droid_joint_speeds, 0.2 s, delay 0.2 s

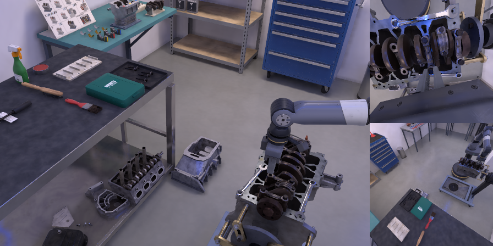R joints -18 52 46 0 82 13, 628 185 1032, -1 0 -100, -9 100 0, 13. Torso joints 530. Base. Camera 481 1103 1864, 37 -71 -60, -88 -47 2

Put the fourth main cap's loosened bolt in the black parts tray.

[0.00, -0.02, 0.02, 0.00, -0.01, -1.92, 1.00, 0.000, 0.000, 0.000, 0.00]
